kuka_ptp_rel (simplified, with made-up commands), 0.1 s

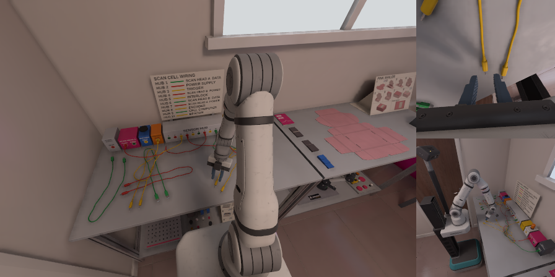R joints 7 28 131 15 40 -165, 385 -1 56, -28 20 -94, -56 -83 0, 28. Torso joints 572. Base. Camera 4 132 727, 70 -16 -70, -22 -97 0

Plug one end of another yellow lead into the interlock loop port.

PTP_REL {A1 -0.09, A2 1.33, A3 -0.01, A4 0.34, A5 -1.27, A6 -0.64}
